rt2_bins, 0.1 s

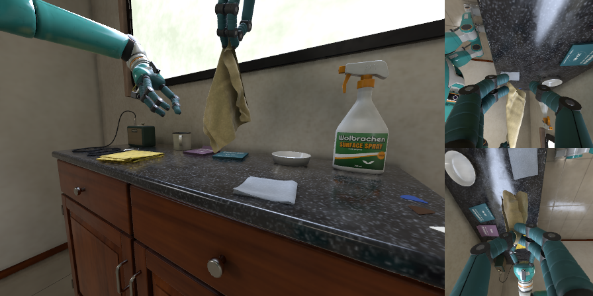R 489 238 1107, 5 31 -95, -100 1 -5, 0, tips 0 -6 144, 12 1 145, -12 1 146. L 490 428 981, 6 -64 -76, 100 10 0, 32, tips 0 26 145, 12 -24 147, -12 -24 146. Head 33 8. Camera 169 51 941, 83 54 -14, 55 -84 0

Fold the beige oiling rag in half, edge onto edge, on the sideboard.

0 128 128 128 128 128 128 255 128 128 128 128 128 128 128 128 128 128 128 128 128 128 128 188 128 128 128 128 128 128 128 128 128 128 128
